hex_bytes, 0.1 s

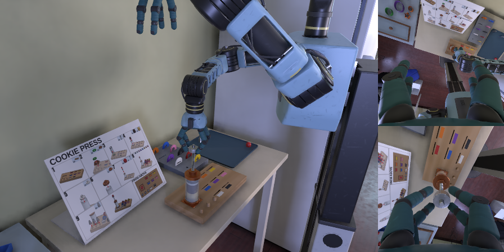R 28 483 895, 0 100 0, 96 0 -29, 27, tips 19 -21 131, 19 22 131, -19 21 131, -19 -21 131. L -78 76 792, 0 100 0, 32 0 95, 112, tips 19 66 131, 19 -66 131, -19 -66 131, -19 66 131. Base. Camera 745, 1 41 91, 100 -2 0

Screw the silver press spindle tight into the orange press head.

800800800800800800D6F8008218008007E28018007DF800800820800800800800800800800000800800800800800800800800800800800800800800800
